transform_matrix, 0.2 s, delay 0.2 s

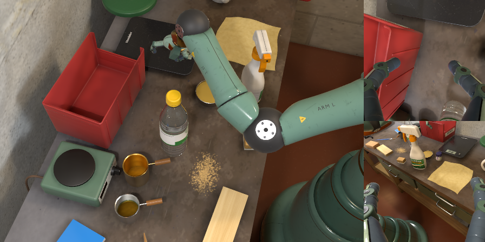R 355 -92 298, 2 94 -34, 99 -5 -9, 83, tips 0 -50 96, 0 49 97. L 427 461 151, 44 13 -89, -55 -75 -38, 46, tips 0 29 97, 0 -28 97. Camera -176 768 949, 45 -27 -85, -49 -87 1
right matrix: 0.105 0.994 0.020 0.355 0.332 -0.054 0.942 -0.092 0.938 -0.092 -0.336 0.298; gripper: 0.083; thumb: 0.000 -0.050 0.096; index: 0.000 0.049 0.097
left matrix: 0.712 -0.546 0.442 0.427 -0.653 -0.747 0.127 0.461 0.260 -0.379 -0.888 0.151; gripper: 0.046; thumb: 0.000 0.029 0.097; index: 0.000 -0.028 0.097

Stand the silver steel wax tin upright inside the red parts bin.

right matrix: 0.104 0.994 0.020 0.355 0.331 -0.053 0.942 -0.092 0.938 -0.091 -0.335 0.298
left matrix: 0.645 -0.713 0.277 0.466 -0.764 -0.592 0.256 0.490 -0.019 -0.377 -0.926 0.152
